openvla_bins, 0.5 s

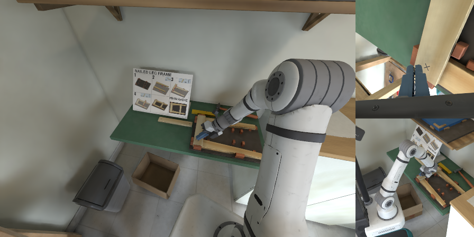R 120 107 736, -62 54 57, 78 33 54, 2. Base. Head 29 47. Camera 1508, 0 -68 -73

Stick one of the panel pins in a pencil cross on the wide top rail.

137 76 150 125 160 119 0 128 128 128 128 128
